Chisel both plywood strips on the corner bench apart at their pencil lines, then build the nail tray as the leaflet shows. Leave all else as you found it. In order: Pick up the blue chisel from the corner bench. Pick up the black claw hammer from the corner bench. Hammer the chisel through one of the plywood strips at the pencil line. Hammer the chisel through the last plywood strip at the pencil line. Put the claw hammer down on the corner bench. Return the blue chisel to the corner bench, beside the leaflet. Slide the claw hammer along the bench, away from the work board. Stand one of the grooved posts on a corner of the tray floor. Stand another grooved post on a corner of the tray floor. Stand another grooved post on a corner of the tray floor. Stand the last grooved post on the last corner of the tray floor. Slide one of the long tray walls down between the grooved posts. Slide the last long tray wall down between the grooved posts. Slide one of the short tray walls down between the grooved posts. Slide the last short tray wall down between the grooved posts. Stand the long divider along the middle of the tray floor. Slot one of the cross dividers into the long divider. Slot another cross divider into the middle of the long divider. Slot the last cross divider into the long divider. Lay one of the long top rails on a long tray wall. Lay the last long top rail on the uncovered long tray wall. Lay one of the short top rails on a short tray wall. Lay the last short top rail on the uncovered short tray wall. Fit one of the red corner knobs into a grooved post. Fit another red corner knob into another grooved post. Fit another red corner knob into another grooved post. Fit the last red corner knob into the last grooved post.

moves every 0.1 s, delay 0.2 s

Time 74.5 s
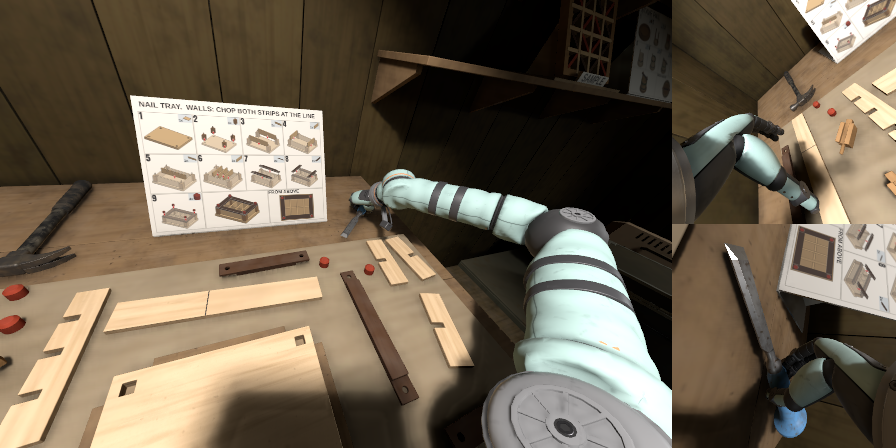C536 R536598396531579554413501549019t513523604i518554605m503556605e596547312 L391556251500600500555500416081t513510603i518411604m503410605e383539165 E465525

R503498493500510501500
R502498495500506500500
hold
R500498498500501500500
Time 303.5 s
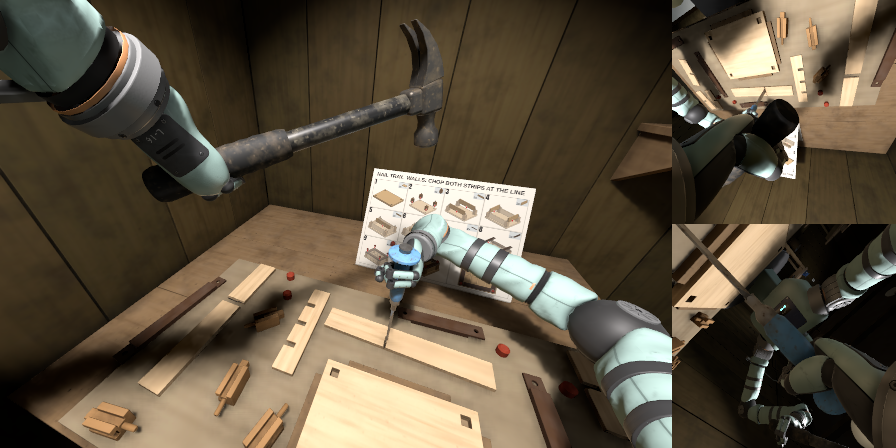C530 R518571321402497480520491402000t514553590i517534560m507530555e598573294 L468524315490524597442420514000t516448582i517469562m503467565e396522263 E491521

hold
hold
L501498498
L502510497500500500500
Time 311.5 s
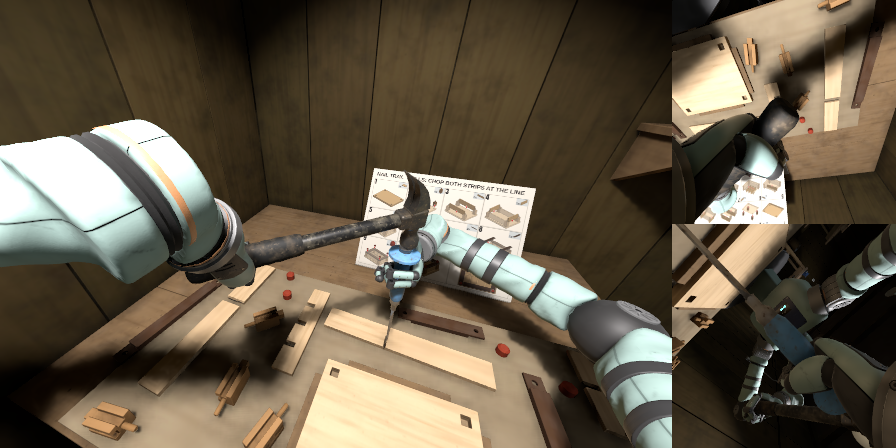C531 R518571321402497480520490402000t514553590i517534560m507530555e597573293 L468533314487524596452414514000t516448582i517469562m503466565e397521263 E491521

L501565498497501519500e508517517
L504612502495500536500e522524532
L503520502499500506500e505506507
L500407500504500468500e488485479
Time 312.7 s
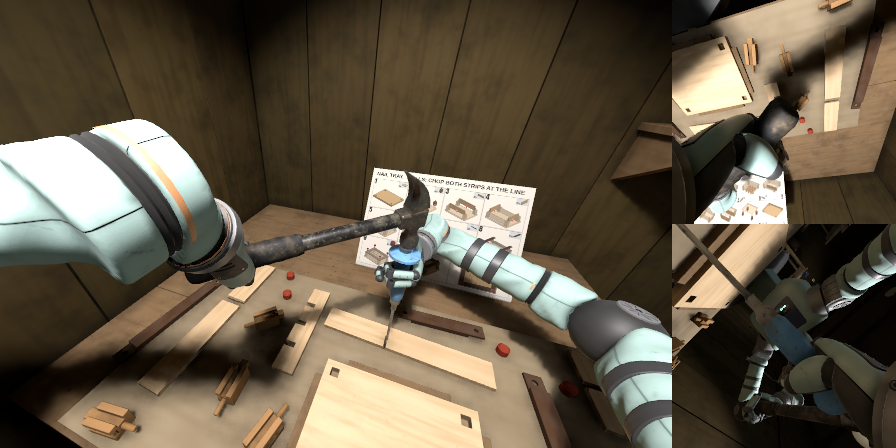C531 R518571321402497480520490402000t514553590i517534560m507530555e597573293 L468540314485524596458411516000t515448582i517469562m503466565e397521264 E491521

L501565499498500519500
L505612502495500536500
L503520502499500505500
L500406500503500468500e487485479
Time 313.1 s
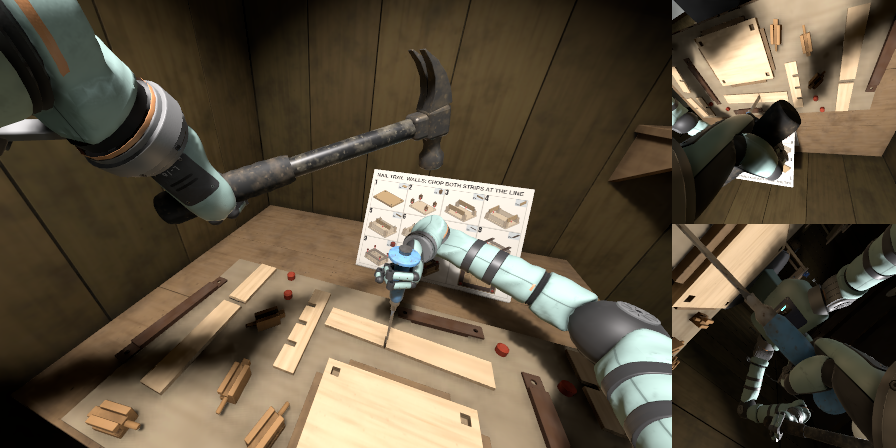C530 R518571321402496480520491402000t514553590i517534560m507530555e598573295 L468550315483522596468407516000t516448582i517469562m503467564e400526270 E491521

L496408495504500469500e490487482
L496471493502500487500e497499495
L501564498498500519500e507516516
L504611502495500536500
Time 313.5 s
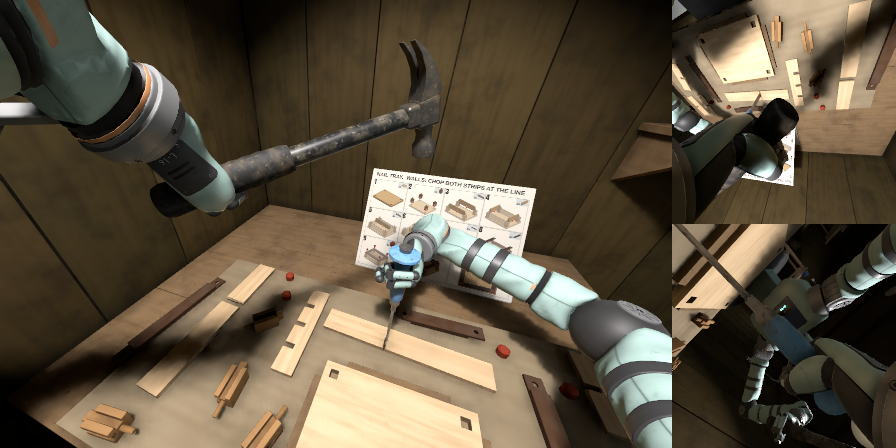C530 R518571321402497480520491402000t514553590i517534560m507530555e598573295 L468524314489524597442420513000t516448582i517469562m503468564e396521263 E491521

L503519502499500505500
L500407500504500468500
L496408495504500469500
L496470494502501487500
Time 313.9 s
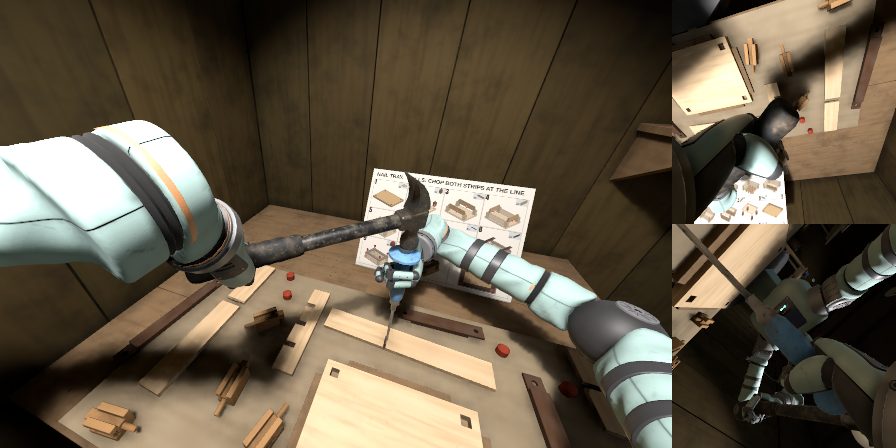C531 R517571321402497480520490402000t514553590i517534560m507530555e597573293 L468541314485524596458411516000t515448582i517469562m503466565e397522264 E491521

L501564499498501519500
L505611501495500536500
L503519501499499505500e507505507
L500406500504499468500e487487480
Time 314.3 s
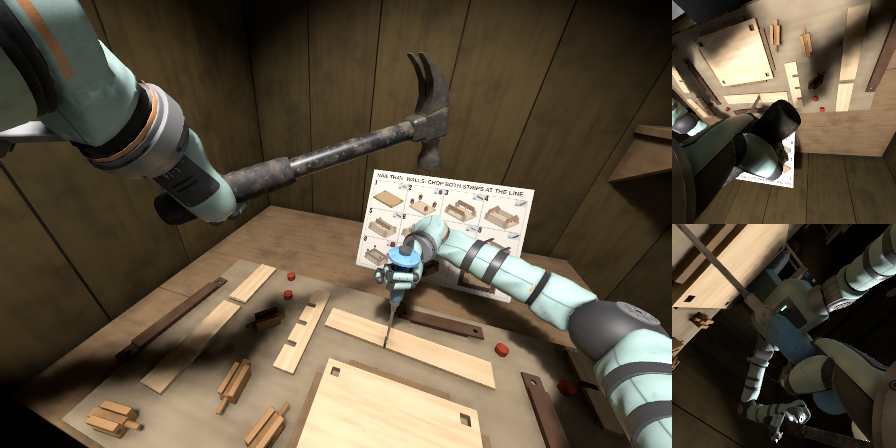C530 R518571321402496480520491402000t514553590i517534560m507530555e598573295 L468551315483523596468407516000t516448582i517469562m503467564e400525270 E491521

L496407496504500469500
L496470494502501487500
L501564498498501518500
L504612501495500536500
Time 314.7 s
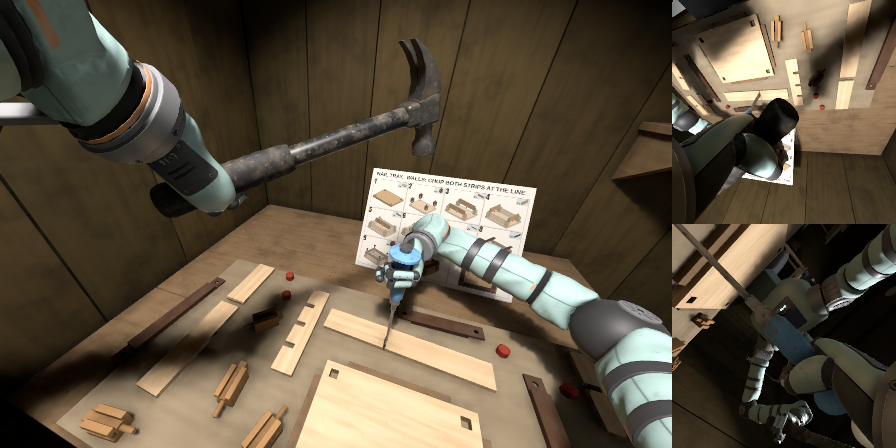C530 R518571321402497480520491402000t514553590i517534560m507530555e598573294 L468524314489523597442419513000t516448582i517469562m503468564e396521263 E491521

L503519502499500506500
L500406500503500468500e487484478
L496407495503500468500e490486481
L496470494502500487500e496501496
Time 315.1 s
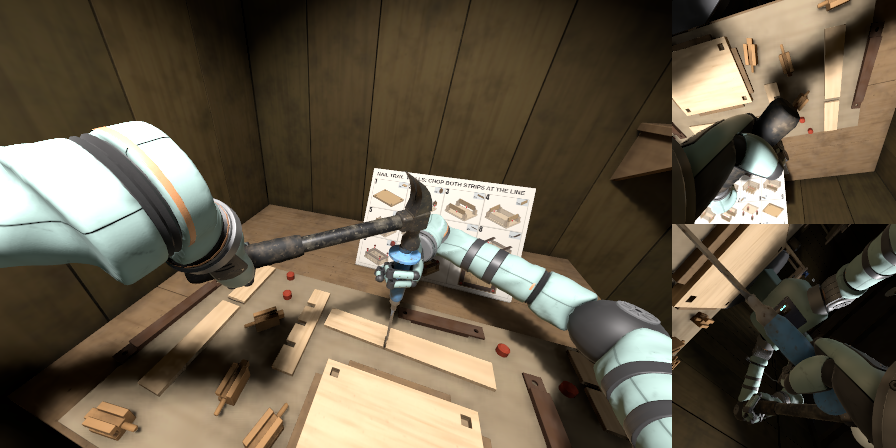C531 R518571321402497480520490402000t514553590i517534560m507530555e597573293 L468540314486523596458410516000t515448582i517469562m503466565e397521263 E491521

L501564499498500519500e508515516
L505611501496500536500e521520529
L503519501499500505500e505504505
L499406500503500468500e486485478
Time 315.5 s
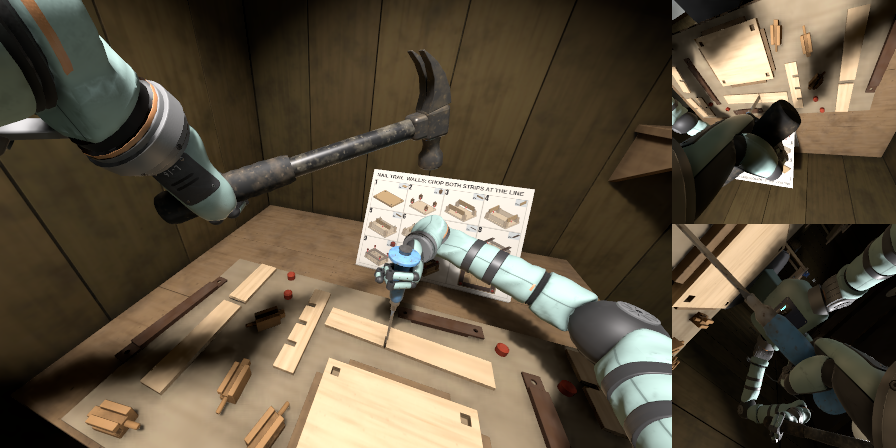C530 R518571321402496480520491402000t514553590i517534560m507530555e598573295 L468544315485523596461409516000t516448582i517469562m503467564e401526270 E491521

L496407495504500468500e490486481
L496458494e496498494
hold
hold
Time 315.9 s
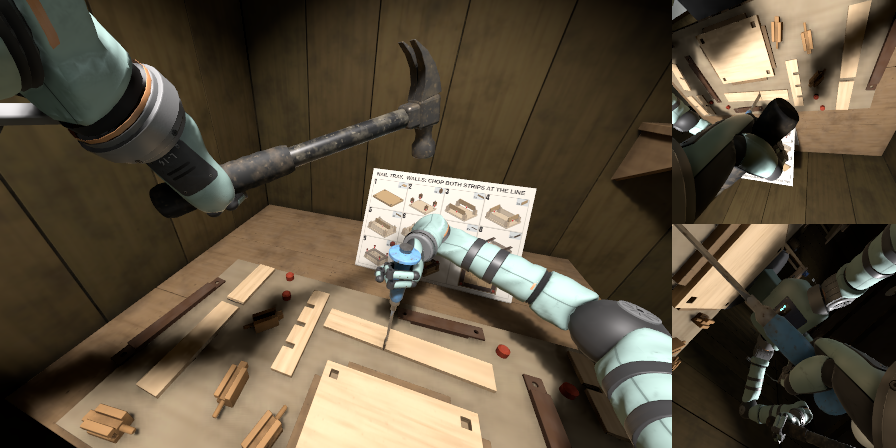C530 R518571321402497480520491402000t514553590i517534560m507530555e598573295 L468524314489524597442420513000t516448582i517469562m503468564e396521263 E491521

hold
hold
L500496496
hold
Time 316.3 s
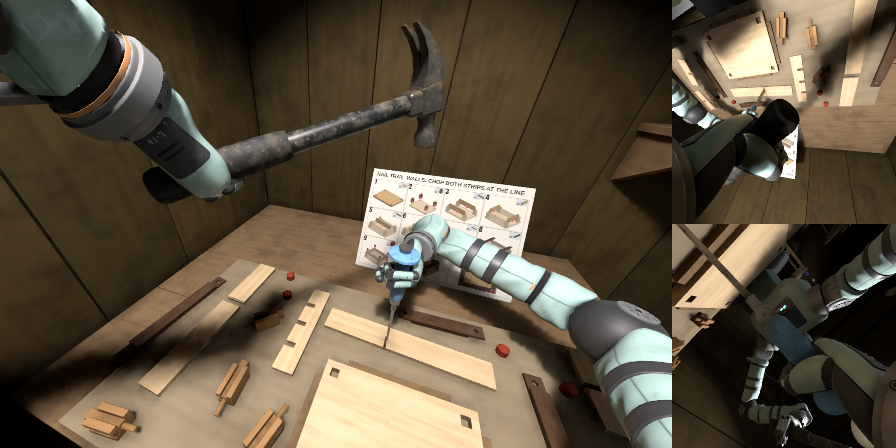C530 R518571321402497480520491402000t514553590i517534560m507530555e598573294 L468524315489524597442419513000t516448582i517469562m503467565e397520263 E491521

hold
hold
R500498499 L504499506
R500495499 L507499512
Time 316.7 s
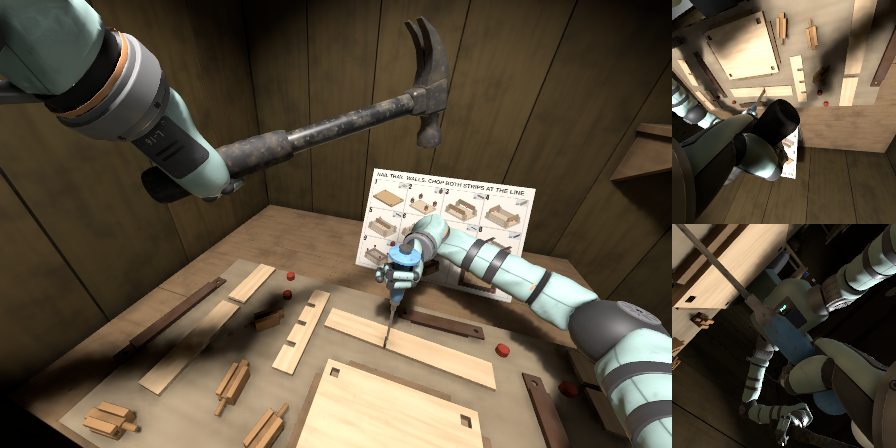C530 R518571321402497480520491402000t514553590i517534560m507530555e598573294 L468523314490523597442419513000t516448582i517469562m503466565e397521263 E491521

R501493501 L506498508
R502493503501500500500 L502498501
R502495504
R502496505501499499500
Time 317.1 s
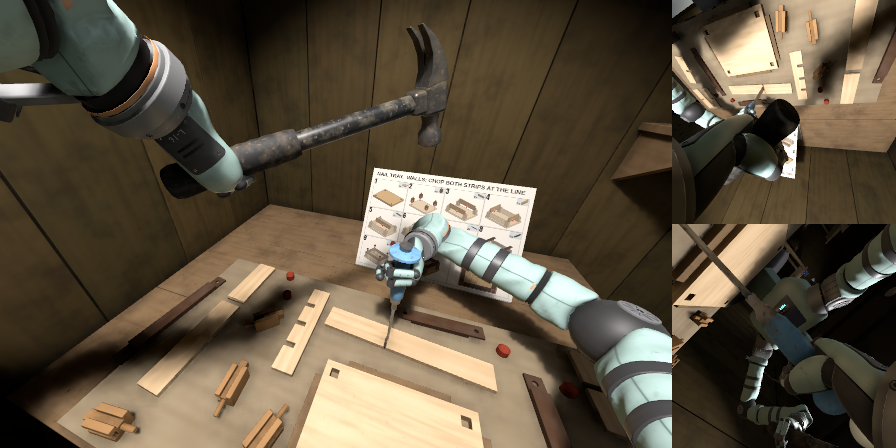C531 R518570321402496481520491402000t514553590i517534560m508530555e597572294 L470524318489524597443419514000t516448582i517469562m503466565e399521264 E491521

R501498503 L499497497
R499501501501500500500
R499503500
R500504498
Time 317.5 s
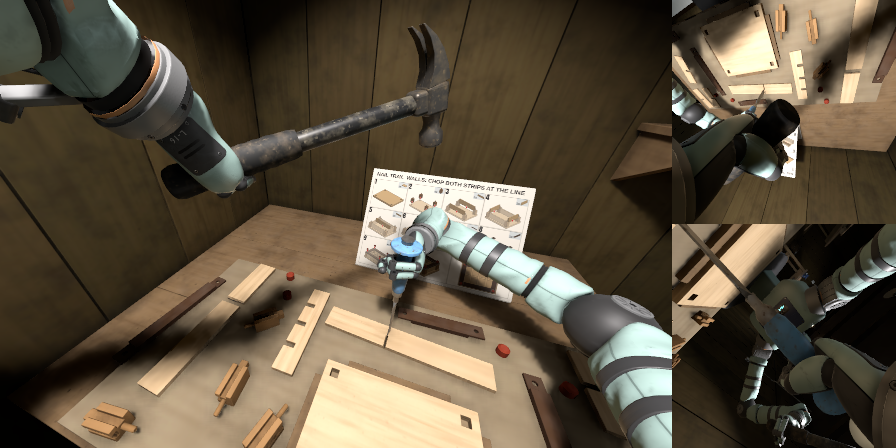C530 R519570324402496480521492402000t514553590i517534560m508530555e596572295 L470524318490523597442419513000t516448582i517469562m503466565e399521265 E491521

R500504497 L500497497
R499503497
R499503498
hold
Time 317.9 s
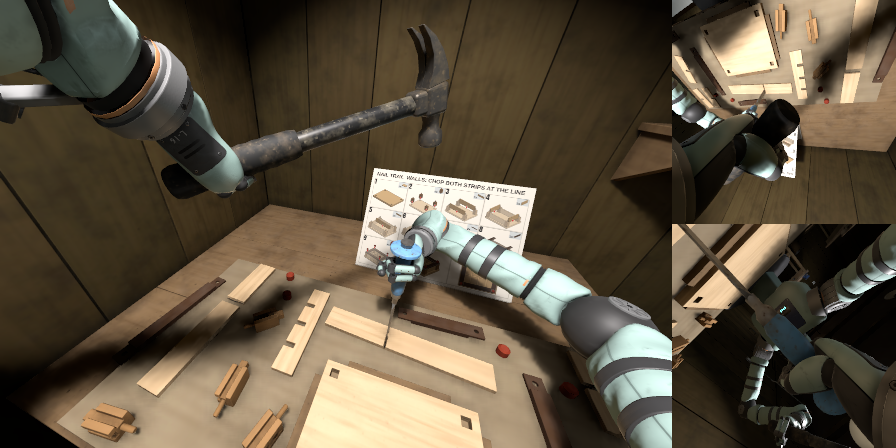C530 R519571324402497480521493402000t514553590i517534560m507530555e595573296 L470524318490523597442419513000t516448582i517469562m503466565e399521265 E491521

R500503500
hold
hold
hold
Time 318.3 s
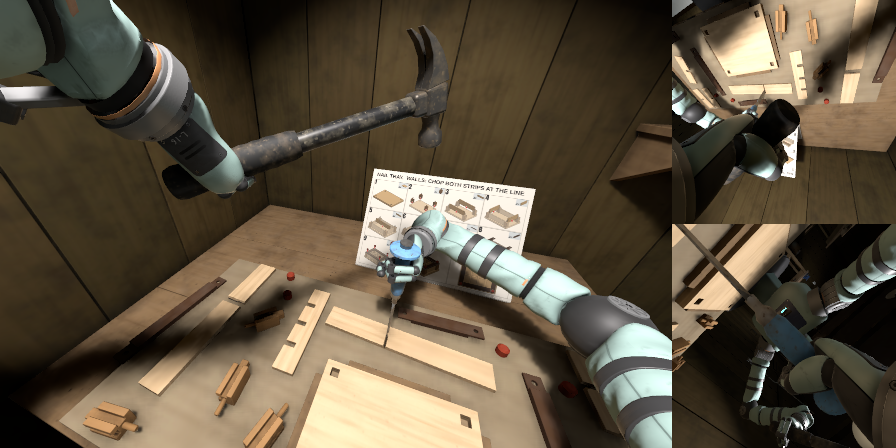C530 R519571325402498480520493402000t514553590i517534560m507530555e595572296 L470524318490523597442419513000t516448582i517469562m503466565e399521265 E491521

L499496497501501495500
L499508496500501499500
L501569497497500520500
L503610498495500535500
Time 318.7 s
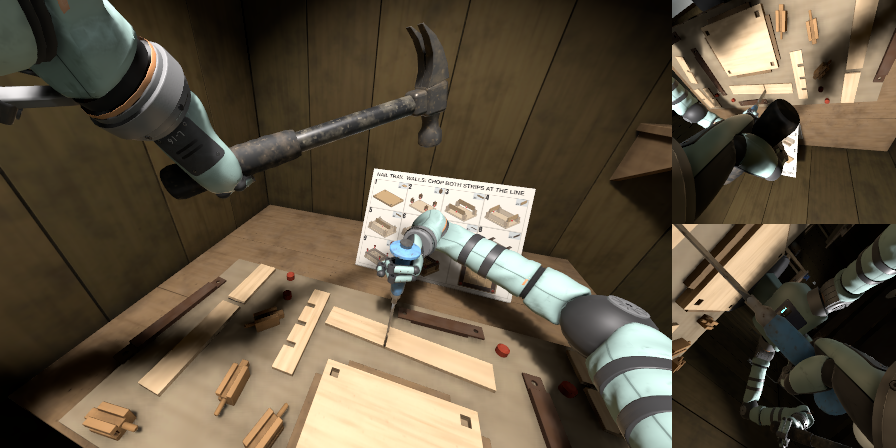C530 R519571325402498480520493402000t514553590i517534560m507530555e595572296 L469526317490523597444419514000t516448582i517469562m503467564e398522265 E491521

L502520499499500505500
L500408500503500467500
L496409497503500468500
L497472495502501487500
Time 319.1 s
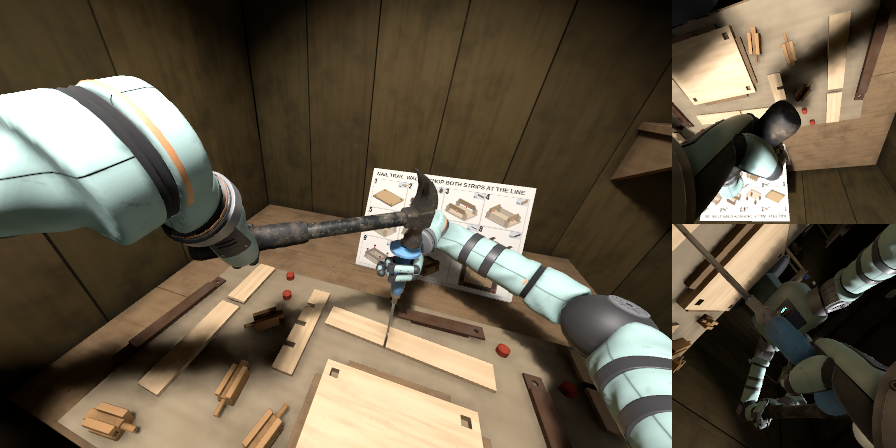C531 R519571324402498480520492402000t514553590i517534560m507530555e595572295 L470533317488523596451414514000t516448582i517469562m503466565e398522265 E491521

L501565499498501519500e508517516
L505612502495500537500e522523530
Re499500501 L503519502499500506500e505505507
L499407500503500467500e488485480
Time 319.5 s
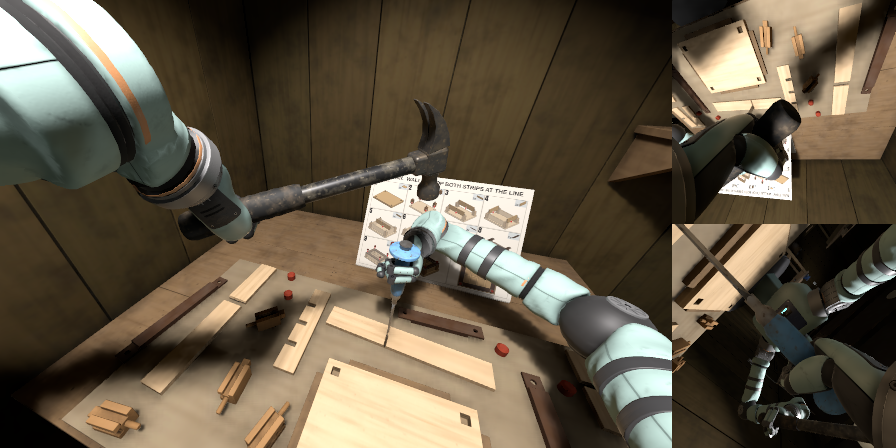C530 R519572325402498480520493402000t514553590i517534560m507530555e596573297 L470550318484522596468407516000t516448582i517469562m503467564e402527271 E491521

L495408495503500468500e489485481
L496471494502500487500e496499495
L501564500498500518500m500501496e509515515
L505612502495500536500e522523529
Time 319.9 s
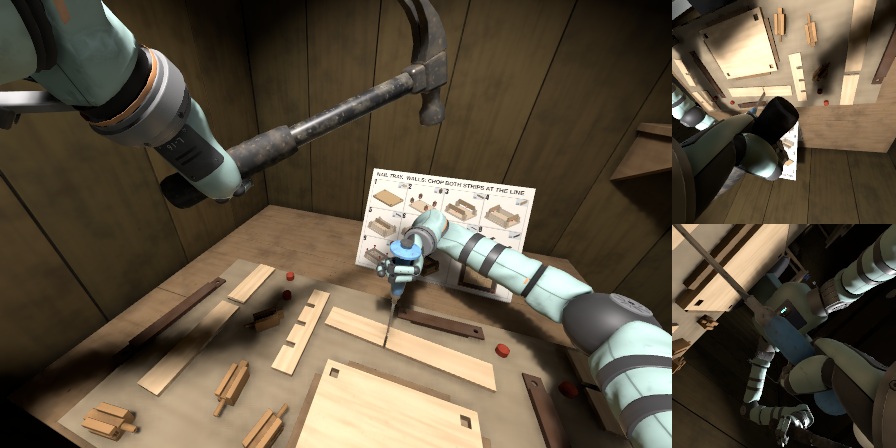C530 R519572325402498480520493402000t514553590i517534560m507530555e596572297 L469525317490523597443419513000t516448582i517469562m503468563e398522265 E491521

L503520501499500506500e505504505
L500407500503500468500e486484479
L496408495503500468500e489486482
L496471494502500487500
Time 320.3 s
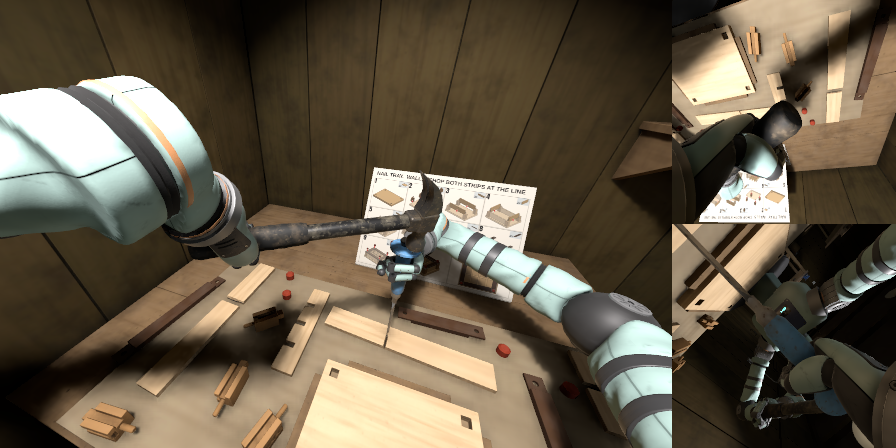C531 R519571324402498480520492402000t514553590i517534560m507530555e595571295 L470533317488523597452414515000t516448582i517469562m503465564e398522265 E491521

L501564500498500518500
L505611502495500536500
L503520501499500506500m500501496
L499407500503500468500e486486480
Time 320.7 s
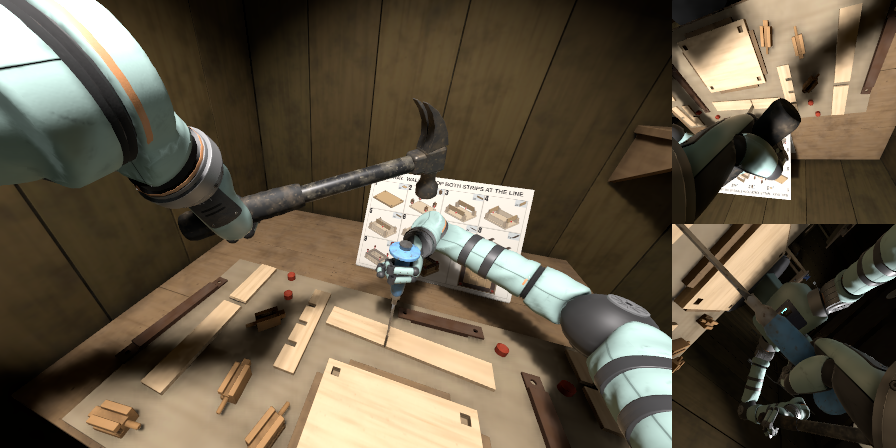C530 R519572325402498480521493402000t514553590i517534560m507530555e596572297 L470550318484522596468407516000t516448582i517469561m503467563e402527271 E491521

L496407496503500468500
L496471494502500486500
L501564499498500518500
L505611502495500536500
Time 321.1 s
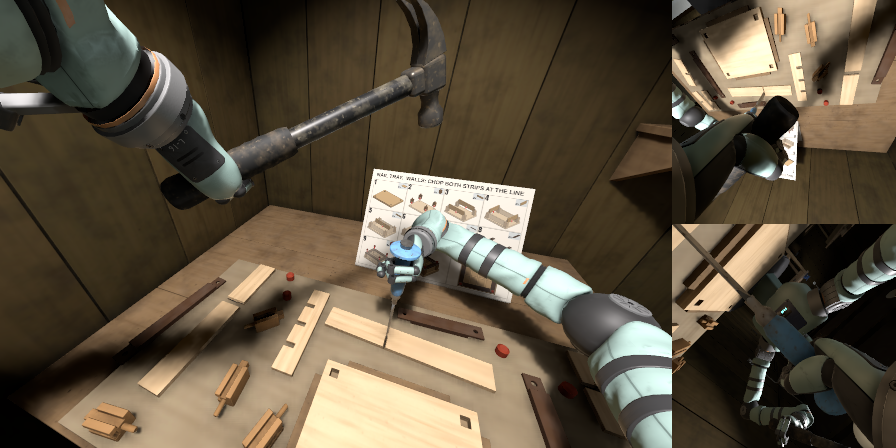C530 R519572325402498480520493402000t514553590i517534560m507530555e596572297 L469530318489523597446417513000t516448582i517469561m503467563e398522266 E491521

L504519501499500506500
L500407499503500468500e487485480
L496407496503500468500
L496471495502500487500
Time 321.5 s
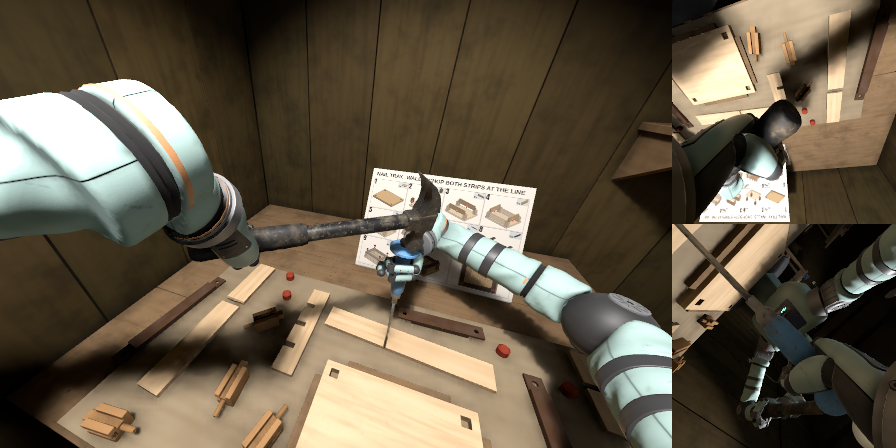C531 R519571324402498480520492402000t514553590i517534560m507530555e595571295 L470533317488523597452414515000t516448582i517468561m503465563e398522265 E491521

L501564499498500519500
L505611501495500536500
L504519501499500505500
L500406500503500468500e487485480
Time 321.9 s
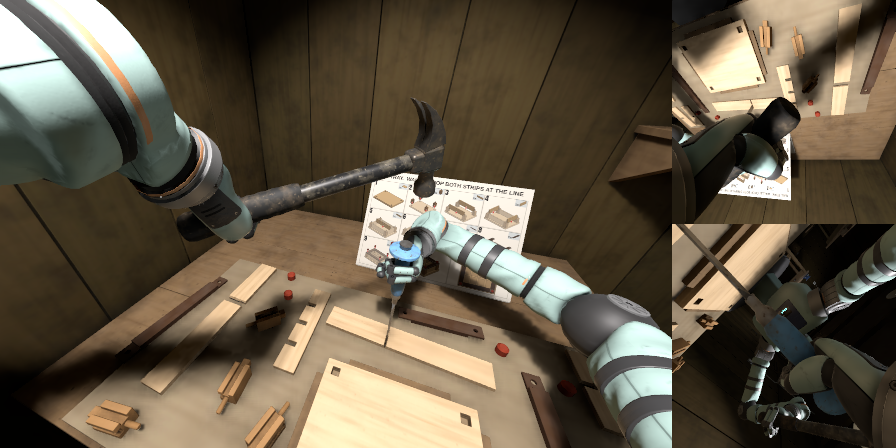C530 R519572325402498480521493402000t514553590i517534560m507530555e596572297 L470551318484522596468407516000t516448582i517468561m503467563e402526271 E491521

L495408496503500468500e489487482
L496471494502501487500e496501496
L501564499498501519500
L505611502495500536500
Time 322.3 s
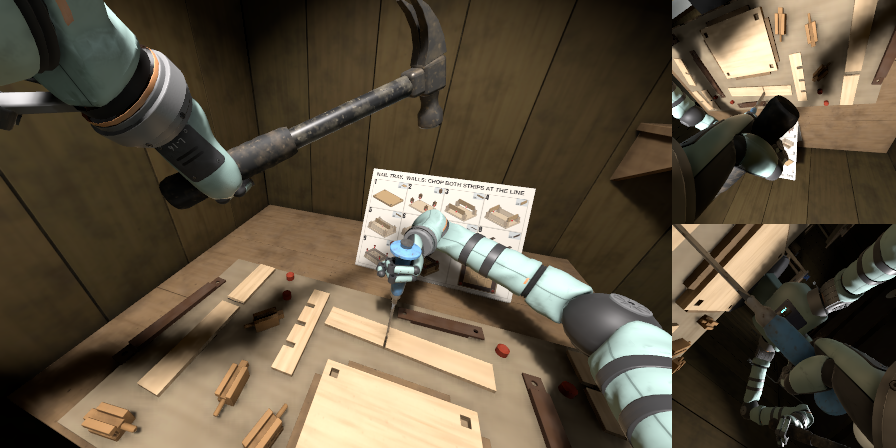C530 R519572325402498480520493402000t514553590i517534560m507530555e596572297 L469525317490523597443419514000t516448582i517468561m503467563e398522266 E491521

L503519502499500505500
L500406500504500467500
L495407495504500468500
L496470493502500487500
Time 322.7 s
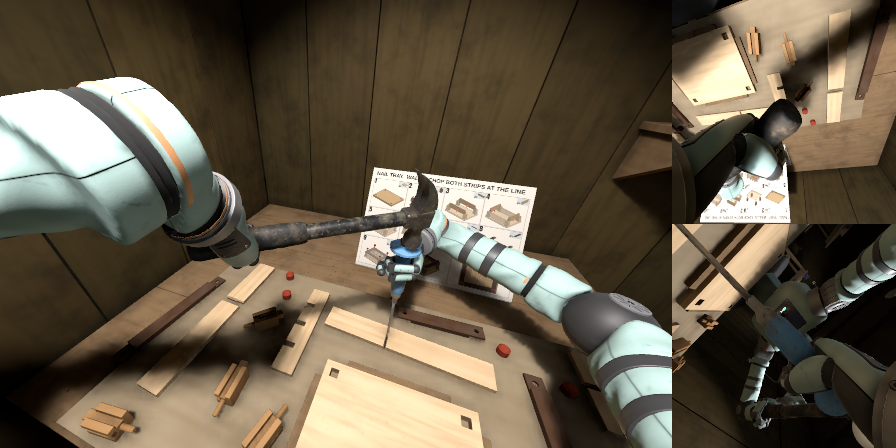C531 R519571324402498480520492402000t514553590i517534560m507530555e595571295 L470533317488523597451414515000t516448582i517468562m503465564e398522265 E491521

L502564499497500519500
L506612502495500536500e523522530
L503520502499500506500e506506507
L499406500503500468500e487484479
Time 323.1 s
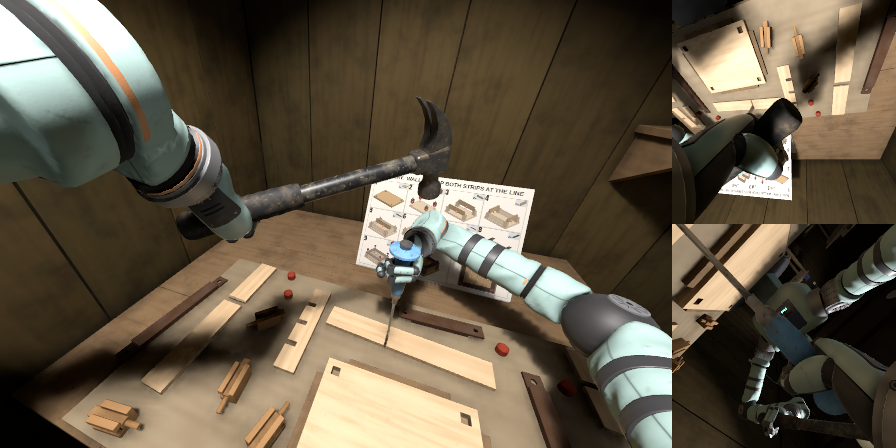C530 R519572325402498480520493402000t514553590i517534560m507530555e596572297 L470551318484522596468407516000t516448582i517469562m503467563e402526271 E491521

L495407495503500468500e490486482
L496470494502500486500
L501564500498500518500
L505611502495500536500
